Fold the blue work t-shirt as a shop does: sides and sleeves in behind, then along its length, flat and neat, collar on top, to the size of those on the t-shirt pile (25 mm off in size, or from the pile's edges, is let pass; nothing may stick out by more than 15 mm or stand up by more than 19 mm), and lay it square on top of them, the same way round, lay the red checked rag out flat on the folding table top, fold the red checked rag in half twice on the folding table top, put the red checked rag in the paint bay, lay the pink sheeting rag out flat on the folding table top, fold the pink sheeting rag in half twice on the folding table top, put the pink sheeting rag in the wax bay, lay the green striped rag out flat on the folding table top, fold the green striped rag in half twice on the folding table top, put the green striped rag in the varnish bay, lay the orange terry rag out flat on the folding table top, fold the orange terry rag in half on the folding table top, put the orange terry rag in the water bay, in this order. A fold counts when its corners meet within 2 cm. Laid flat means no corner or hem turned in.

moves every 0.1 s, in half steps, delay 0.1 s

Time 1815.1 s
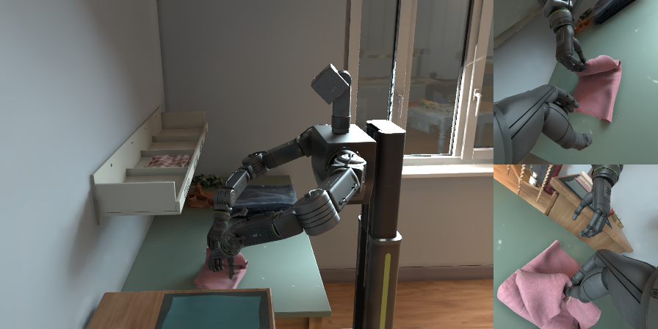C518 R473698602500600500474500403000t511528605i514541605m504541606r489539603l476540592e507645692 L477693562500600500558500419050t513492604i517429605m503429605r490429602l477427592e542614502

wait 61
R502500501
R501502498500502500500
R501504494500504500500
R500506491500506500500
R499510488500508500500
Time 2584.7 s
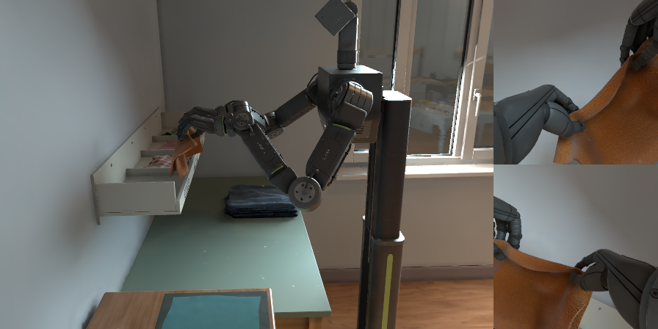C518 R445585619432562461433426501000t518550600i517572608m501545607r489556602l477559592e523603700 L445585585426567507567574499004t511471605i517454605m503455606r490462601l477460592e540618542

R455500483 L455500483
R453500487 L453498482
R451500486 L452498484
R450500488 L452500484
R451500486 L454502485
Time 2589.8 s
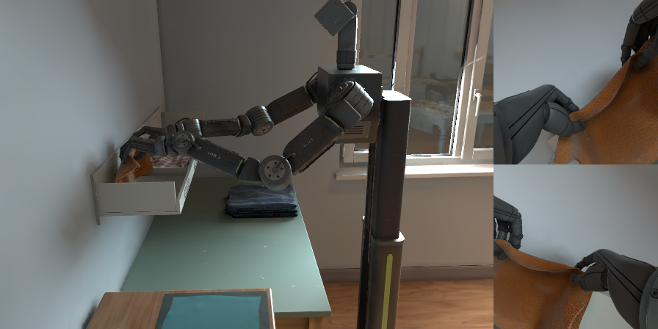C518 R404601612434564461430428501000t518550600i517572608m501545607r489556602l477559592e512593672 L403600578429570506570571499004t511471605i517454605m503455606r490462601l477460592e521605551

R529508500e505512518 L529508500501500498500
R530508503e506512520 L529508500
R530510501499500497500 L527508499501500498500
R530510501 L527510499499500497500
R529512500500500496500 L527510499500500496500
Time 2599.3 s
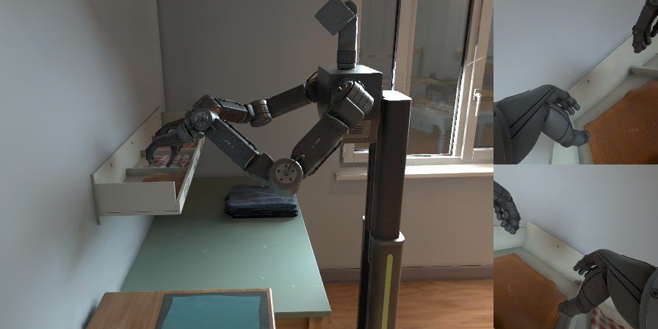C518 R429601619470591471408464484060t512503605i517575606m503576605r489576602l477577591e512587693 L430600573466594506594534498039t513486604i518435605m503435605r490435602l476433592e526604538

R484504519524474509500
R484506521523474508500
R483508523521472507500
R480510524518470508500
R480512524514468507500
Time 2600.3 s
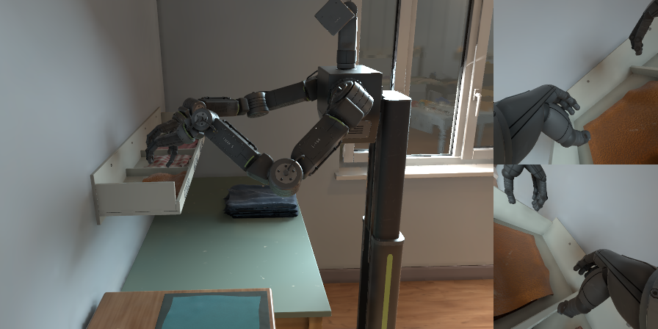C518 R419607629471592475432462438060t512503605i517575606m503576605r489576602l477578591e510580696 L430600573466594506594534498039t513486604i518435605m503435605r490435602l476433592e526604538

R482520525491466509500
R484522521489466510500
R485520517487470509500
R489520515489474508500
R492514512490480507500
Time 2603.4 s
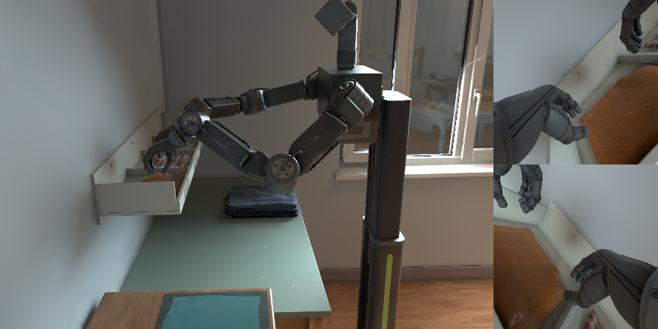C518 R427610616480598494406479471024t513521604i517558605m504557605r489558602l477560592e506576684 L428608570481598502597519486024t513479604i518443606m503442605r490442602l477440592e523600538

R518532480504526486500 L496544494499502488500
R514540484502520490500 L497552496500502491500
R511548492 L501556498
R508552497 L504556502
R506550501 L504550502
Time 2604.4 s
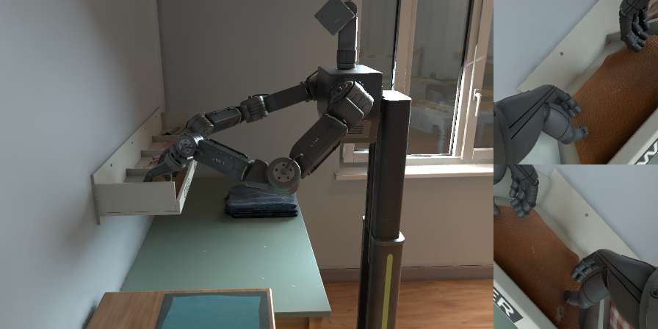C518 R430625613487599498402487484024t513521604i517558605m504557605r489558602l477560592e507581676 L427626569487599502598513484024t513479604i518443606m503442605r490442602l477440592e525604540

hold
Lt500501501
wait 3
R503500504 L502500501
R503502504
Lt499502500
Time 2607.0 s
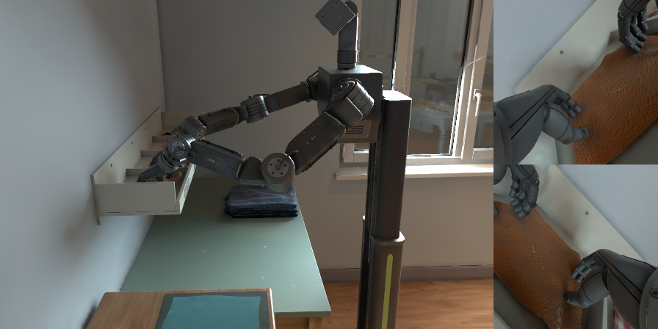C518 R422626612487599498402487484025t512521605i517558605m504558605r489558602l477560592e507579668 L420626569487599502598513484025t512480604i518443606m503442605r490442602l477440592e520600544

R493498501 L493498501t501498500
R496498503 L496498503
Rt500501500
hold
hold
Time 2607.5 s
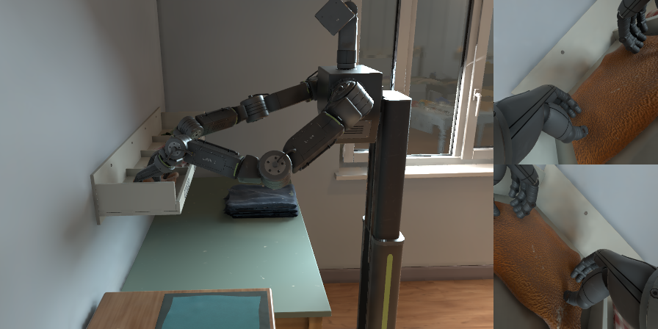C518 R421626612487599498402487484024t513521604i517558605m504558605r489558602l477560592e507578666 L419626569487599502598513484023t513478604i518443606m503442605r490442602l477440592e519599545

R504496502t500497500i500503500m500503500r500503500l500503500 L501496503t500503500i500497499m500498500r500498500l500497500
R504492502t500490500i500509500m500509500r500509500l500509500 L501490503t500510500i500492500m500492500r500492500l500492500
R504484502t500487500i500510500m500509500r500509500e497486501 L501484503t500513500i500490500m500491500r500490500l500490500
R505478503t500487500m500507500l500506499e494480504 L504478502t500513500l500493500
R506470505t500493500i500503500r500503500e492476507 L506472501t500506500
R511468505t500499500e492476512 L510466502t500501500r500499500
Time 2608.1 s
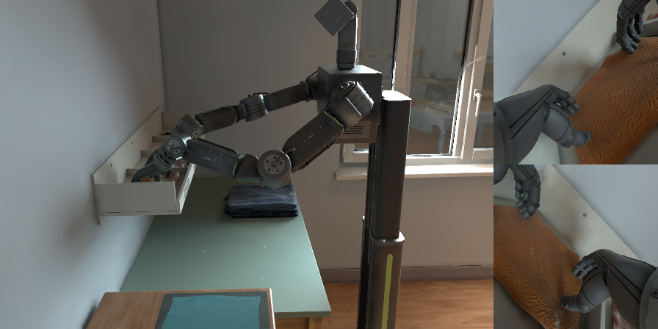C518 R421623612487599498402486484047t512508604i517568605m503567605r489567602l477569592e506576667 L418623569487599502598513484046t513492605i518433605m503433605r490432602l477431592e519599544

R517470506t500503500 L517468501t500498500
R524476505 L526474501t500498500
R530482507 L533480500t500498500
R532488506 L537486502
R532492506 L537490502
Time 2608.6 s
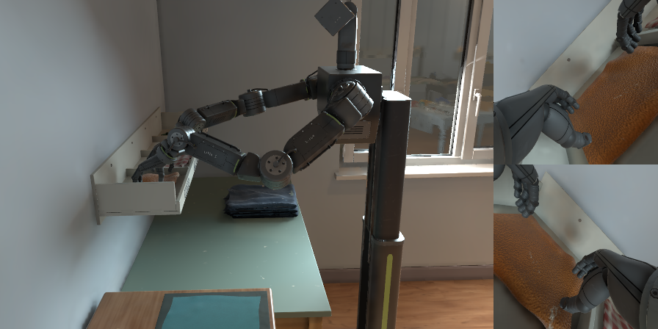C518 R425619613486599498402486484045t513510604i517568605m503568605r489568602l477569591e505574674 L423618569486599502598514484044t513489605i518432605m503433605r490432602l477430592e521600541

R530494507 L533494500
R523496507 L527498499
R518496504 L520498500
R512498503
L506500501
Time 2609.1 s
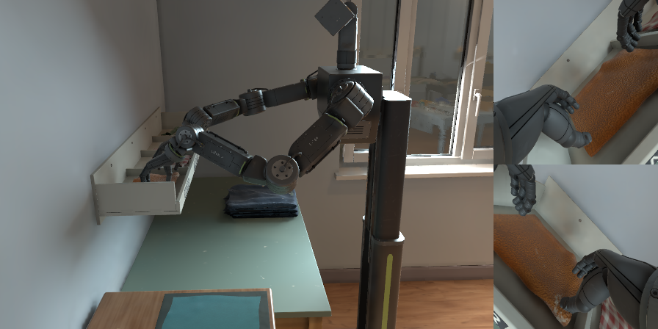C518 R429618613486599498402486484045t513510604i517568605m503568605r489568602l477569591e505574678 L428618568487599502598514484044t513489605i518432605m503433605r490432602l477430592e524602539

hold
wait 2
R505500503 L505498503
R506502501 L507500503498500499500
R510504502501500498500 L512504503499500497500
R513508501500500496500 L514506502
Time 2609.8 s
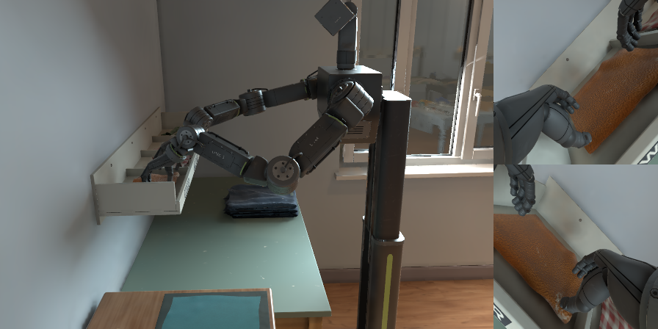C518 R429618613487599498402487484045t513510604i517568605m503568605r489568602l477569591e506575678 L428618568487599502598513484044t513489605i518432605m503433605r490432602l477430592e524602538

R514512502 L516510503500500496500
R515516500500500496500 L518514504
R514518502 L516518503500500496500
R513520501 L514520504499500497500
R510522502501500498500 L510520502
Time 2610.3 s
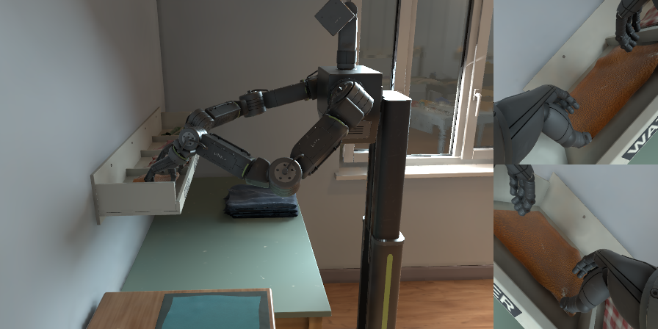C518 R432622613490599498402489484045t513510604i517568605m503568605r489568602l477569591e506576678 L431622569490599502598510484044t513489605i518432605m503433605r490432602l477430592e526603538

R507522503 L507522503
R505520503 L505520503
R504518502 L505520503
R504514502 L505514503
R504510502 L504510502
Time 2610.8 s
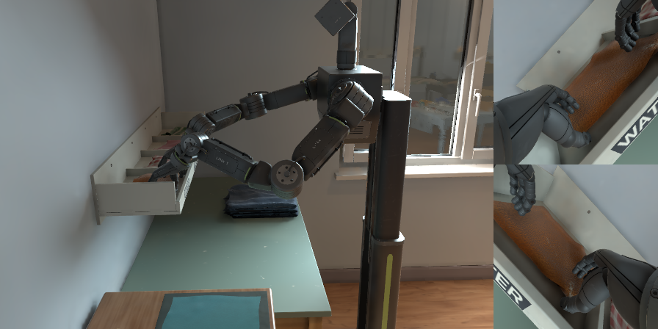C518 R432626613490600499402490484045t513510604i517568605m503568605r489568602l477569591e507579678 L432626569490600501598510484044t513489605i518432605m503433605r490432602l477430592e527605538

L504504502
hold
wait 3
R503500504 L502500501
R503502504 L502502501
R501504503 L504504502
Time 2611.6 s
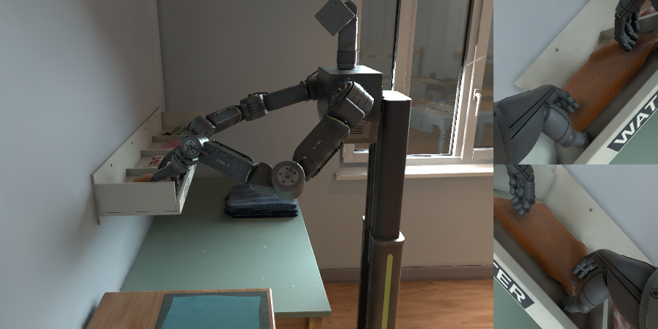C518 R432627613490600499402490484045t513510604i517568605m504568605r489568602l477569591e507579678 L432627569490599501598510484044t513489605i518432605m503433605r490432602l477430592e528605538

R501504503 L503504504
R502504501 L503504504
Rm500500501 L501504503
hold
Lm500500501
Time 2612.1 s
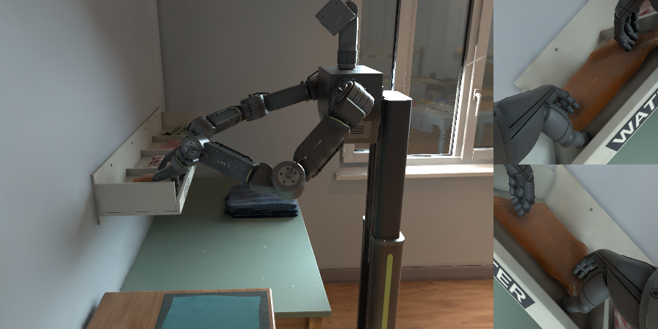C518 R432628613490599499402490484044t512511604i518568605m504567606r489568602l477569591e507579677 L432627569490599501598510484044t513489605i518432605m503433606r490432602l477430592e528606538

Ri501500500 Li500501500
Rt500501500
L502504501
Rt500503500i500497500m500497500r500497500l500496500 Lt500497500i500503500m500503500r500503500l500502500
R497502501t500505500i500495500m500495500r500495500l500493500 L496502503t500495500i500505500m500505500r500505500l500504500
R493502501m500495500 L492502503i500505500m500506500r500505500l500504500
R490500502t500505500i500495500m500494500r500495500l500494500 L489502504t500495500i500505500m500506500r500505500l500504500
R488500501t500504500i500495500m500495500r500495500l500494500 L489500504t500496500i500505500m500506500r500505500l500504500
R488500501t500504500i500496500m500495500r500495500 L489500504t500496500i500505500m500505500r500505500l500504500
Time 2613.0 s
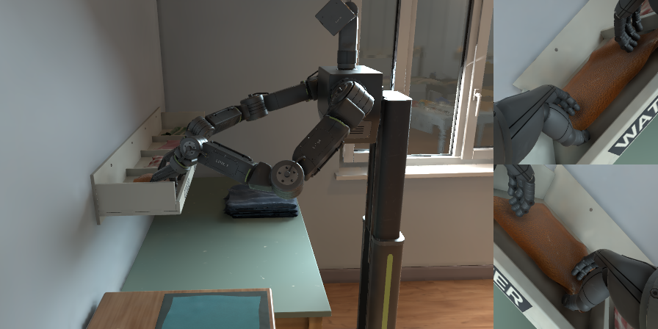C518 R431628613490599498402490484033t512516604i518562605m504561605r489562602l477561591e507579676 L431627569490599501598510484033t513485605i517438605m503439605r490438602l477435592e526605539

R488500501t500504500i500496500m500495500r500495500l500495500 L489500504t500496500i500505500m500505500r500505500l500504500
R493500501t500504500i500496500m500496500r500495500l500496500 L492500503t500495500i500505500m500505500r500505500l500505500
Rt500504500i500496500m500496500r500495500l500496500 Lt500495500i500504500m500504500r500505500
R499502502t500504500i500496500m500496500r500496500l500496500 Lt500495500i500504500m500504500r500505500l500505500
Rt500505500i500496500r500495500l500496500 L502502501t500495500i500504500m500504500r500505500l500505500
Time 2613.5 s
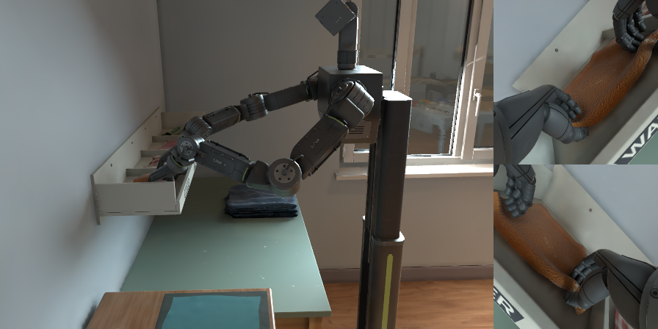C518 R429627613490599498402490484021t513521605i518555605m504554605r489554602l477554591e507579674 L429627569490599501598510484020t512479605i517446605m503447605r490446602l477442592e525604540

Rt500505500i500496500m500496500r500495500l500496500 Lt500495500i500505500m500504500r500505500l500505500
Rt500505500i500496500r500495500l500496500 Lt500494500i500505500m500504500r500505500l500505500
Rt500505500i500496500m500496501r500495500l500496500 Lt500494500i500506500m500505501r500505500l500505500
Rt500506500i500495500m500496501r500495500l500496500 L502502501t500493499i500506499m500505500r500506500l500505500
Rt500507499i500495500m500495500r500495500l500496500 L502502501t500492499i500507499m500506500r500506500l500505500
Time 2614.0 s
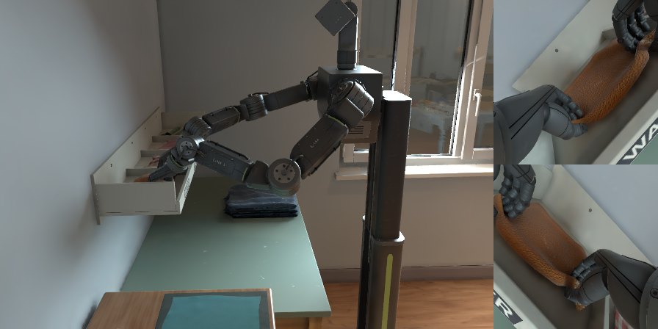C518 R429627613490599498402490484012t513526605i518551606m504550606r489547602l477548591e507579674 L429627569490599501598511484010t513474605i517451606m503452606r489453603l477450592e525604540

Rt500508499i500494499m500494499r500494500l500496500 Lt500492499i500507499m500507499r500507499l500506500
Rt500506499i500493499m500498499r500494500l500496500 Lt500497499i500506499m501502499r500507499l500506500
Rt500504499r500494500l500496500 Li500507499r500506499l500506500
Rt501513496i499494498m500496498r500498499l500498500 Li500507498l500505500
Rt502521493i499490496m500493498 Lt500491498i500504499m500502500l501502500
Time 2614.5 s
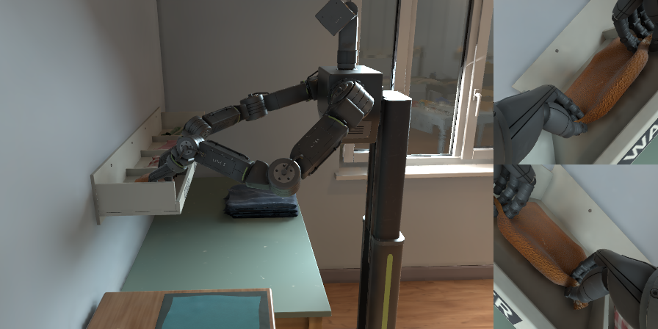C518 R429627613490599498402490484009t513526606i518547606m503548606r489540603l477542591e507578674 L429627569490599501598510484008t513475606i518456606m504454605r489459603l476459592e525604540

Rt502527490i499488495m500492497 Lt501482495i499507497m500504499
Lt501475491i499511495m500506498
Lt502473490i498512495m500506497
Ri498487495r501498500 Li498512495r502505498l500501500
L502502501
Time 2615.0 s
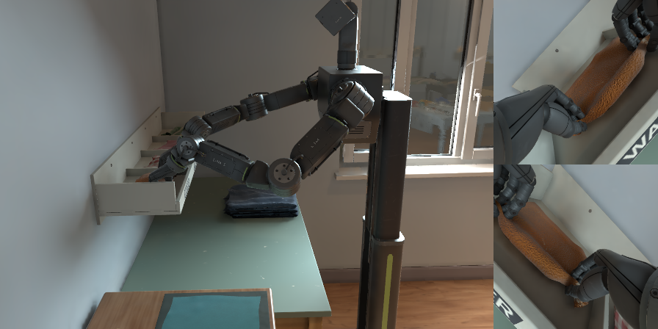C518 R429627613490599498402490484006t513529605i518547606m503548606r489542602l477542591e507578674 L429627570490599501598510484003t513471605i516456606m503456605r489460603l477460592e525604540

Lt502475490i500513495m501505498
Rt502525490m501491497l500499500
hold
Lt503474490i501514495m500505498
Rm501491496
Ri500486495
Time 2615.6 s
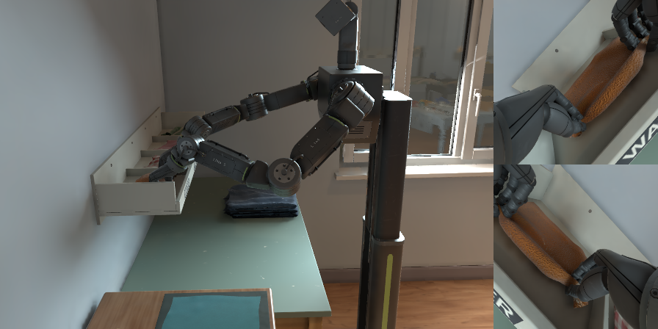C518 R429627613490599498402490484006t513529605i517547606m503547606r489541603l477541591e507578674 L429627570490599501598510484002t512472606i514457605m503458605r490461603l477460592e525604540

Lt503473489
Li502513495m501505498
R503502504r500498499 L502500501
R503500504t502526489 L502498501t503472489
R504496502 L503494504
R504490502 L503488504
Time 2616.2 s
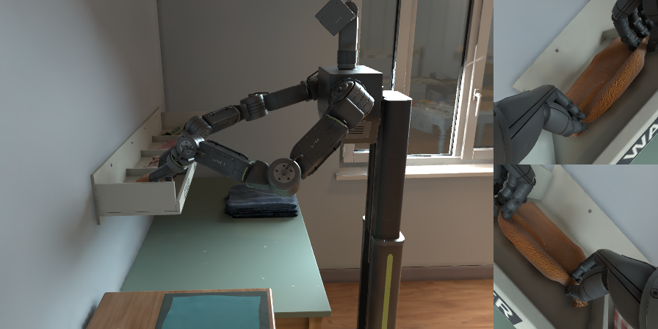C518 R429627613490599499402490484006t514529605i519546606m503547606r489540602l477541591e506578674 L429627570490599501598510484002t514472606i520459605m504458605r490462602l477460592e525604540

R504484502 L503482504
R504480502 L503476504m500506497
R504476502 L503474504
R502474501 L501474503
R500474500i498487494 L499474502
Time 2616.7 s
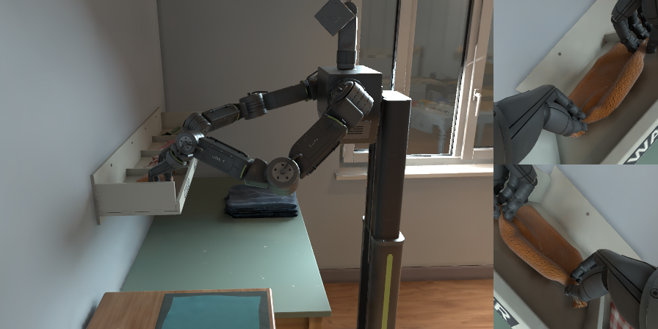C518 R429623612490600499402490484005t514529605i519546606m503547606r489540602l477541591e506577674 L429623570490599501598510484001t514472606i520459605m504458605r490463602l477460592e524603540

R497476501 L497474501
R496478503 L496476503
R496482503 L496480503
R498486504 L498484504
R501490503
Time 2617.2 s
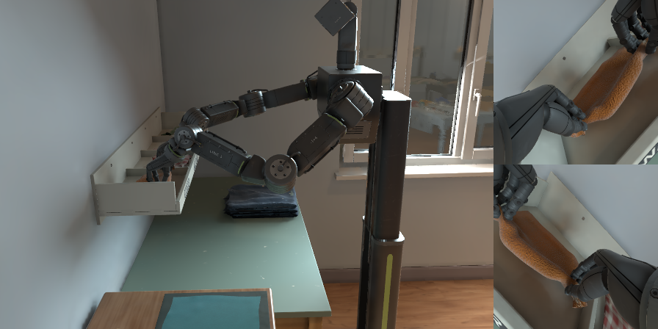C518 R427619612490600499402490484005t514529605i518547606m503547606r489540602l477541591e506575674 L427619570490600501598510484001t514472606i520459605m504458605r490463602l477460592e522601540

hold
L502496501
hold
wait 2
R501494503 L503496504
R499492502499500502500 L501492503
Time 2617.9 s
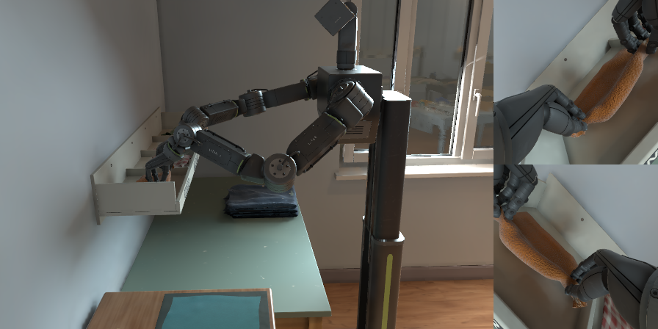C518 R427618612490600499402490484005t514529605i518547606m503547606r489540602l477541591e505574674 L427618570490600501598510484001t514472606i520459605m504458605r490463602l477460592e522600540

R496486503 L496486503501500503500
R496482505498500504500 L494482504
R493476506500500504500 L489478504500500504500
R491472505499500506500 L487474505500500504500
R491468505499502506500 L488470503499500506500
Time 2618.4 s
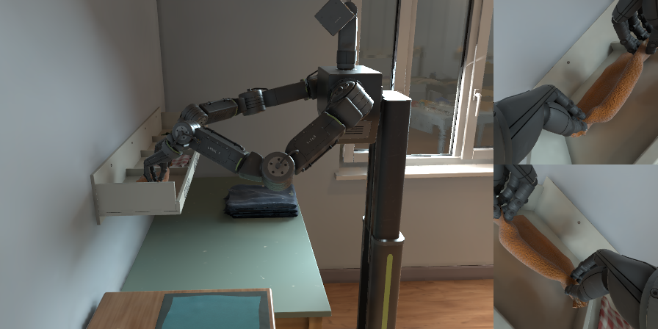C518 R425615613488599498402488484005t514529605i518547606m503547606r489540602l477541591e505573673 L425615570488599502598512484001t514472606i520459605m504458605r490463602l477460592e520599541

R491468505497500505500 L488468503501500507500
R492468503497500505500 L490466502501500507500
R493466501499500506500 L492466503501500507500
R495464502499500506500 L495466502
R496464503499500506500 L496466503500500504500
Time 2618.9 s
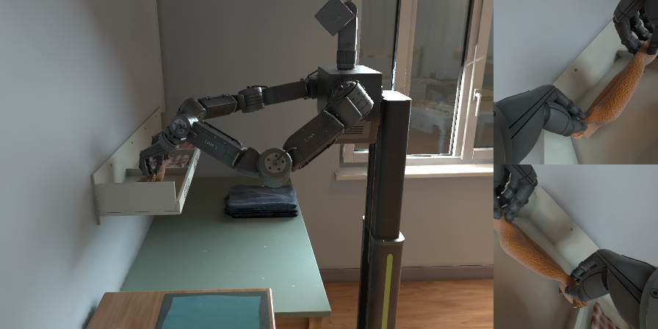C518 R423608613484599497403484484005t514529605i518547606m503547606r489540602l477541591e505570673 L422608570484599502597516484001t514472606i520458605m504458605r490463602l477460592e518597542

R498466504499500506500 L497466501502500505500
R498466504499500506500 L499464502501500507500
R498466504499500506500e497478501 L500464500501500507500
R501464503499500506500e497480501 L500464500501500507500
R501464503499500506500 L500464500501500507500
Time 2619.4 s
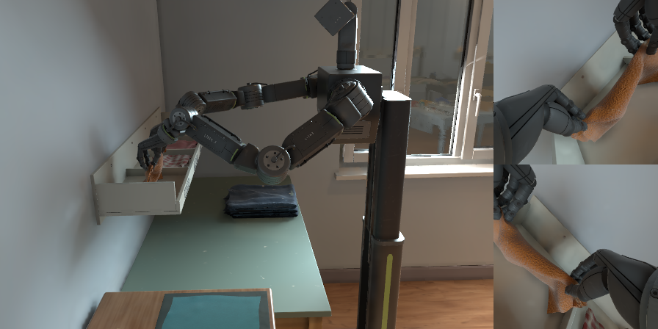C518 R421602613480598497403480484005t514529605i518547606m503547606r489540602l477541591e504567674 L421601570480598503597520485001t514472606i520458605m504458605r490463602l477460592e517594541

R503466504499500506500 L502464501
R503466504499500506500 L504464502501500507500
R505466503497500507500 L505464504501500507500
R510466502497500507500 L507466503501500507500
R513466501498500508500 L512466503501500507500
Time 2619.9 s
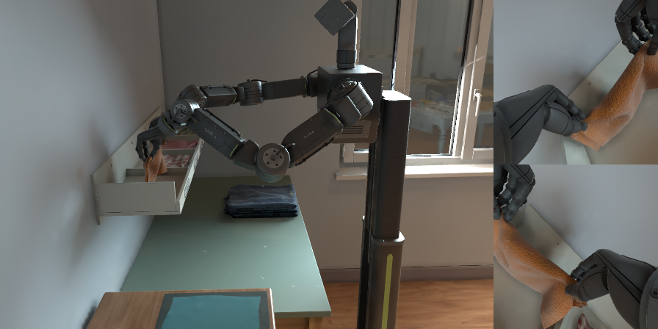C518 R421595613475597496404475485005t514530605i518547606m503547606r489540602l477541591e504565676 L421594570475597504596525485001t514472606i520458605m504458605r490463602l477460592e517593541

R516468503499500506500 L514466502501500507500
R518470504499500506500 L519468502501500507500e502490481
R519472502499500506500 L519472502501500507500e504488478
R518476500499500506500 L517476501e505486476
R513480500 L515482500
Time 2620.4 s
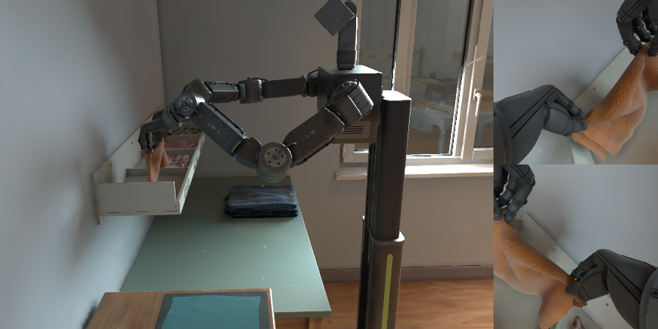C518 R424589613471596495406470485005t514530605i518547606m503547607r489540602l477541591e504563680 L424588570471596505594530485001t514472606i520458605m504458605r490463602l477460592e518591537

R510486502 L511486501501500503500
R508492502499500502500
R505496503
hold
Lt501472489
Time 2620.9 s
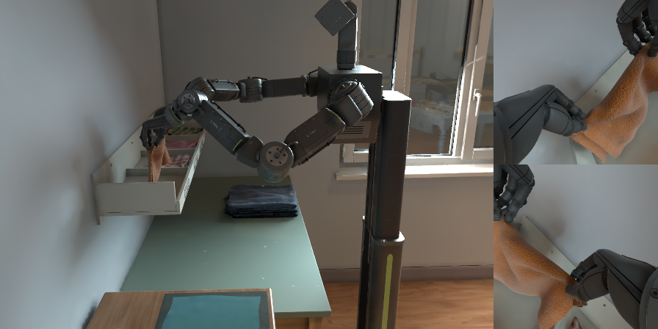C518 R425587613470595495406469485005t514530605i518548606m503547607r489540602l477541591e504563680 L424587570470595505594531485001t514472606i520458605m504458605r490463602l477460592e518591536

hold
hold
Li496513494
Lm500507497
hold
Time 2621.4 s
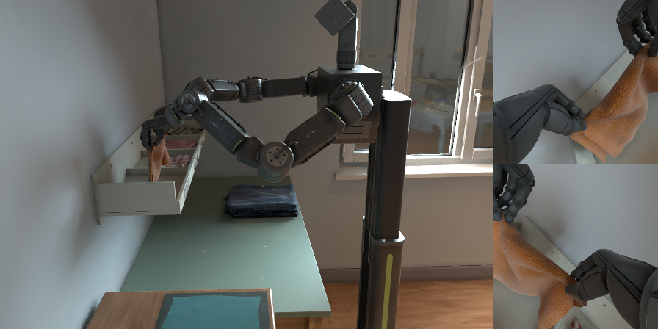C518 R425587612470595495406469485005t514530605i518548606m503547607r489540602l477541591e504563680 L424587570470595505594531485001t513471606i518457606m503457605r490463602l477460592e518591536

hold
hold
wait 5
R507496503499500502500 L508496502499500502500
R512492503498500504500 L513494501
R521488503499500506500 L520488500499500506500
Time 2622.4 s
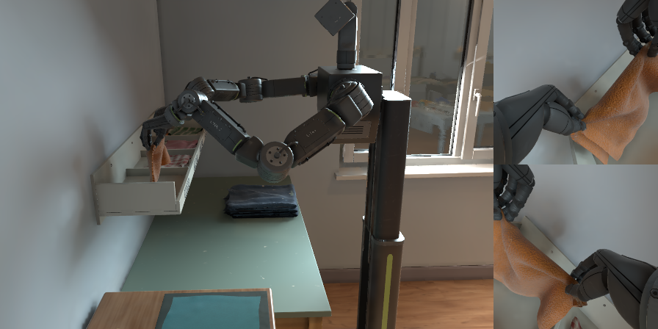C518 R425587612469595495406469485005t514530605i518548606m503547607r489540602l477541591e504563681 L425587570469595505594531485001t512471606i517456606m502458605r490463602l477460592e519591535

R530484503498500508500 L526484501501500507500e513498477
R538482504499500511500e502496523 L535482501502502510500e521496464
R543482502499500511500 L542482500501502512500e525498461
R547484502499500511500 L547484500501502512500e529506465
R548488500497500512500 L549490499501500512500
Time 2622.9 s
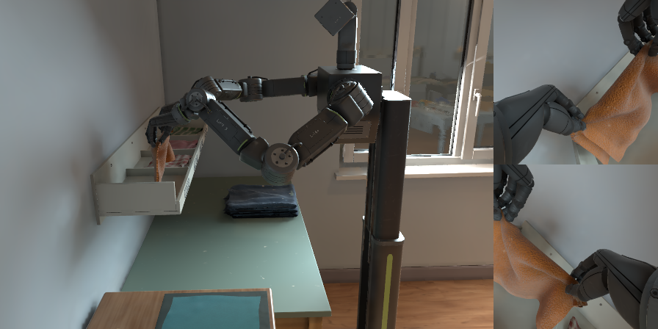C518 R431584613463593495408463485005t514530605i518548606m503548607r489540602l477541591e504563686 L430584570464593505592537485001t512470606i517456606m502458605r490463602l477460592e523591529

R549492503497500512500 L549492499503500512500
R551496504499500513500 L551496500503500512500
R551498504499500513500 L551498500501500512500
R552498502499500511500 L551498500502500510500
R553498500498500510500e504506515 L551498500502500510500
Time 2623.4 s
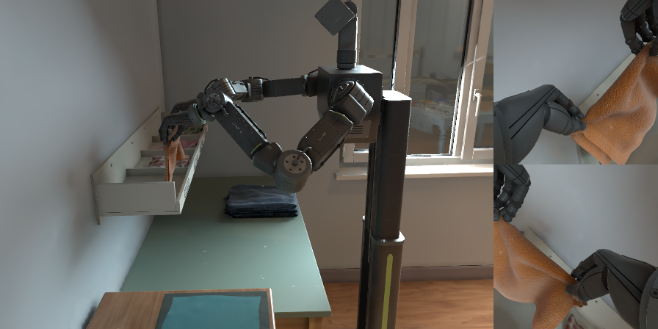C518 R441583613455589493412455486005t514531605i518548606m503548607r489540602l477541591e506565691 L440583569455589507588545486001t512470606i517456606m502457606r490463602l477460592e531595523

R552498502498500508500e502490514 L551500500503500508500
R550498501499500506500e501474516 L550500501501500507500
R549502503e501468516 L550502501
R545504503e500468509 L544504501
R539508501e500474504 L537506502
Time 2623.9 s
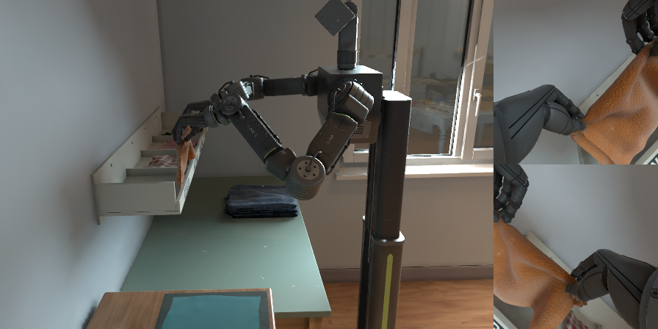C518 R451583613451587492414450486005t514531605i518549607m503548607r489540602l477541591e506561695 L450583569451587508586550486001t512470606i517456606m502457606r490463602l477460592e538597518

R530508501e500478504 L528508502
R522506501e499480502 L522506501
R513504501500500500500e500486500
R507500503
hold
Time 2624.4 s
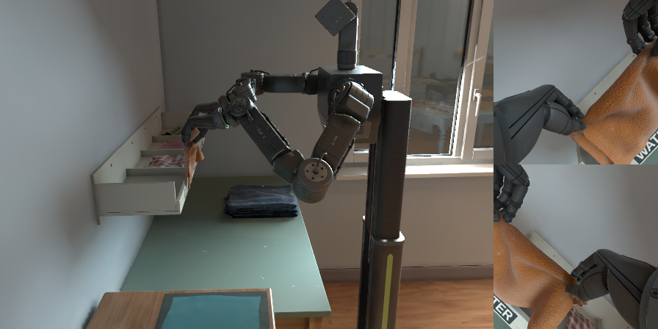C518 R455585612451587492414450486005t514531605i518549607m503548607r489540602l477541591e506557695 L454584569451587508586550486001t512470606i517456606m502457606r490463602l477460592e541598516

R503500504
hold
hold
hold
hold
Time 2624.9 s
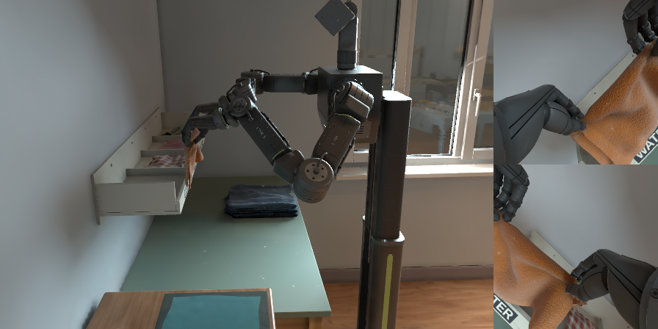C518 R455585613451587493414450486005t514531605i518549607m503548607r489540602l477541591e506557695 L454584569451587508586550486001t512470606i517456606m502457606r490463602l477460592e541598516

R504502502 L503502504
R504514502e500518500 L503514504e500514500
R504532502e500534500 L503532504e500532500
R503550504e500552500 L504552502e503548499
R501560503e500560500 L504562502e504558500
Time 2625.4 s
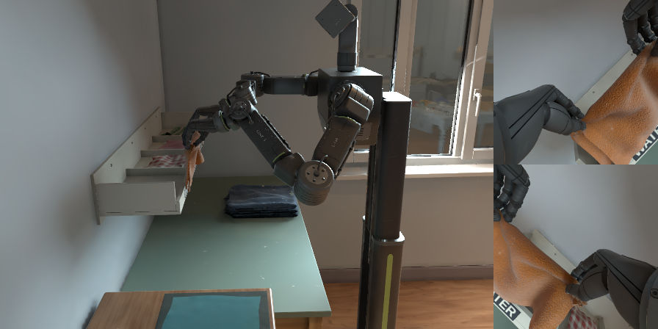C518 R456591613451587493414450486005t514531605i518549607m503548607r489540602l477541591e506562695 L454590569451587508586550486001t512470606i517456606m502457606r490463602l477460592e542602516

R501560503e500560500 L504562502e502558501
R503558504e500558500 L504558502e499558502
R504554502e500556500 L504554502e497558501
R504550502e500556500 L503548504e495556502
R504538502e500548500 L503538504e490550502
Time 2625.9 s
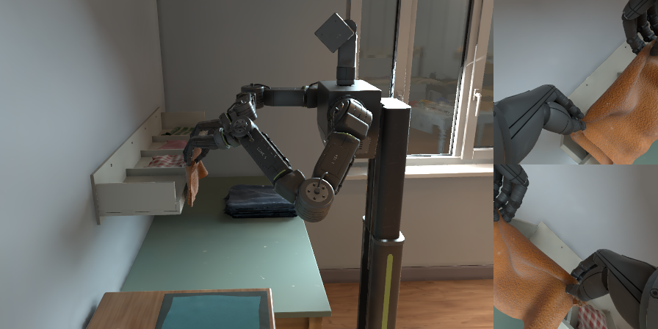C518 R455602613451587493414450486005t514531605i518549607m503548607r489540602l477541591e506574695 L455602569451587508586550486001t512470606i517456606m502457606r490463602l477460592e542614516

R503522504 Le492532503
hold
hold
R504500502
hold
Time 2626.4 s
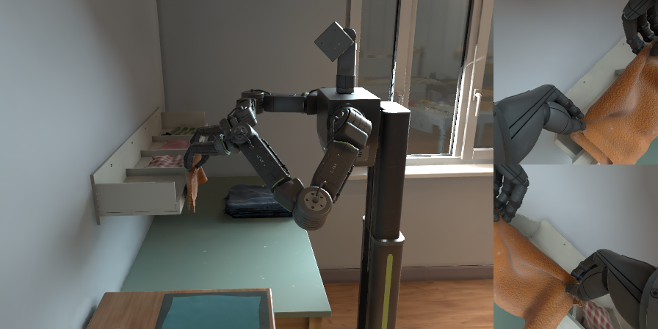C518 R456605613451587493414450486005t514531605i518549607m503548607r489540602l477541591e506577695 L455604569451587508586550486001t512470606i517456606m502457606r490463602l477460592e541618516

hold
hold
hold
hold
B503500500
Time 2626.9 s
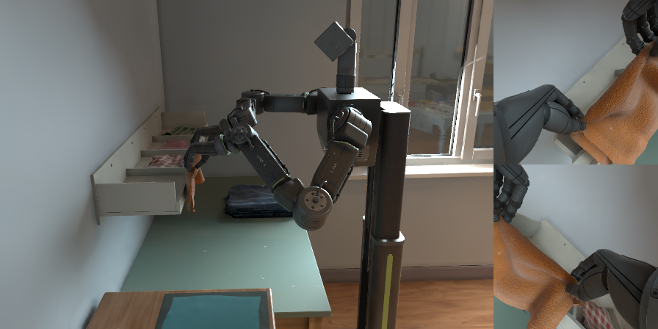C518 R455605613451587493414450486005t514531605i518549607m503548607r489540602l477541591e506577695 L454604569451587508586550486001t512470606i517456606m502457606r490463602l477460592e541618516

B511500501
B516500502
B514500502
hold
hold
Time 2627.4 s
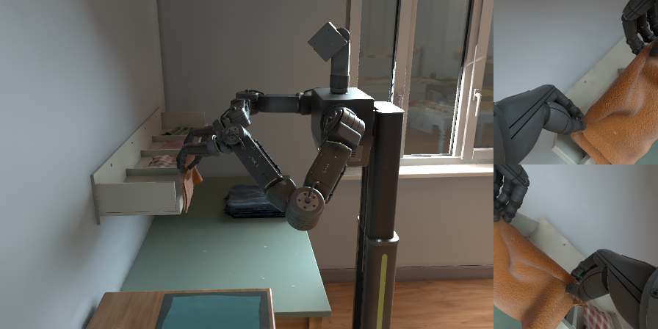C518 R448606612452587492414451486005t514531605i518549607m503548607r489540602l477541591e500577695 L447605568452587507586549486001t512470606i517456606m502457606r490463602l477460592e536618516

hold
hold
hold
hold
hold
